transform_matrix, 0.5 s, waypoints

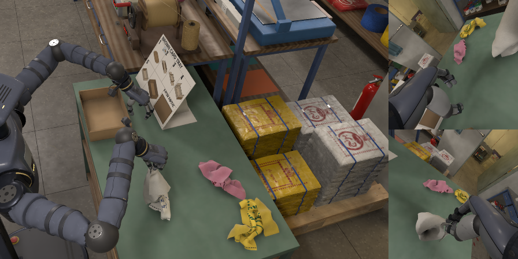R 539 -182 1126, 0 2 -100, 100 -5 0, 0, tips 17 34 125, 24 49 125, 7 46 125, -10 43 56, -22 42 51. L 573 138 1079, 0 0 -100, -85 52 0, 46, tips 15 -16 124, 23 -77 125, 6 -77 125, -10 -40 66, -22 -39 59. Base. Camera 226 -1037 2270, 33 62 -72, 93 -36 11
right matrix: 0.050 0.999 0.003 0.539 0.999 -0.050 0.021 -0.182 0.021 0.002 -1.000 1.126; gripper: 0.000; thumb: 0.017 0.034 0.125; index: 0.024 0.049 0.125; middle: 0.007 0.046 0.125; ring: -0.010 0.043 0.056; little: -0.022 0.042 0.051
left matrix: -0.523 -0.852 -0.003 0.573 -0.852 0.523 -0.003 0.138 0.005 0.001 -1.000 1.079; gripper: 0.046; thumb: 0.015 -0.016 0.124; index: 0.023 -0.077 0.125; middle: 0.006 -0.077 0.125; ring: -0.010 -0.040 0.066; little: -0.022 -0.039 0.059
base: 0.000 0.000 0.000

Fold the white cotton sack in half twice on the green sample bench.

right matrix: -0.263 0.962 -0.067 0.494 0.964 0.264 0.008 -0.132 0.025 -0.062 -0.998 1.216; thumb: 0.016 0.047 0.121; index: 0.022 0.043 0.123; middle: 0.005 0.041 0.122; ring: -0.011 0.043 0.056; little: -0.021 0.041 0.052
left matrix: -0.521 -0.853 -0.010 0.544 -0.853 0.521 0.001 0.187 0.005 0.009 -1.000 1.059; thumb: 0.015 -0.017 0.124
base: 0.000 0.000 0.001
